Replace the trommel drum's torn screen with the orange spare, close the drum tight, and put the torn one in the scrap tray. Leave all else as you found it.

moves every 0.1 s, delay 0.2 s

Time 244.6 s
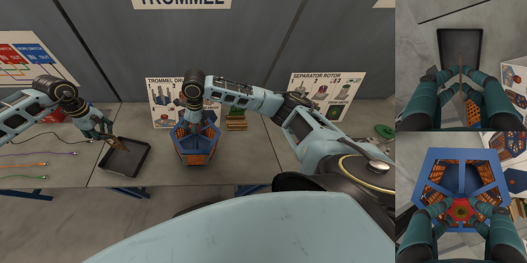C557 R497617332501600500550500587022t519481630i519519631m481518630r481483630e570575316 L404613321500600500526500597000t519506631i519492631m481492630r481506630e382555248

R499499499500519500500
R499499499500518501500
R500499499500500500500
Rt500518493i500471485m500471485r500524488
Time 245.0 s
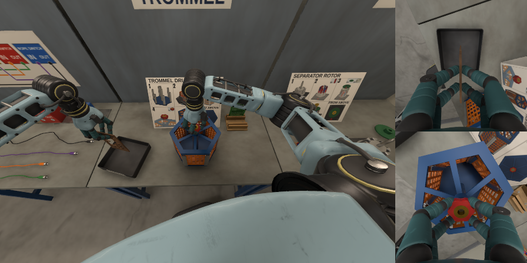C557 R497617332501600499568500573022t518481630i519519631m481518630r481483630e570576316 L404613321500600500526500597000t519506631i519492631m481492630r481506630e382555248

hold
hold
hold
hold
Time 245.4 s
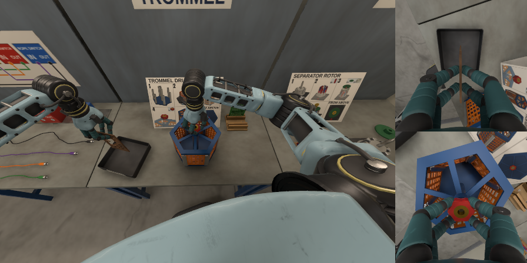C557 R498617332501600499568500573022t519481630i519519631m481518630r481483630e571576316 L404613321500600500526500597000t519506631i519492631m481492630r481506630e382555248

hold
hold
R500499499500501500500
hold
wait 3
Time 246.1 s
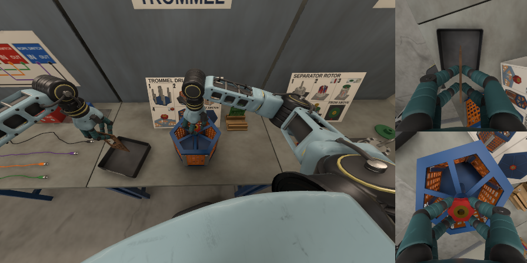C557 R498617332501600499569500573022t519481630i519519630m481517630r481483630e571576315 L404613321500600500526500597000t519506631i519492631m481492630r481506630e382555248

R501499499500501500500
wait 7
R501499499500501500500
hold
R501499498500502500500
R500499498500503500500
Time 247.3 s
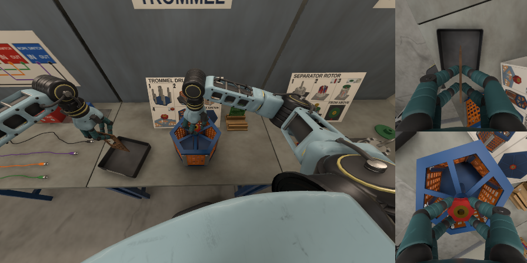C557 R498617332501600499569500572022t519481630i519519630m481517630r481483630e571576315 L404613321500600500526500597000t519506631i519492631m481492630r481506630e382555248

hold
R500499499500503500500
hold
R500499499500503500500
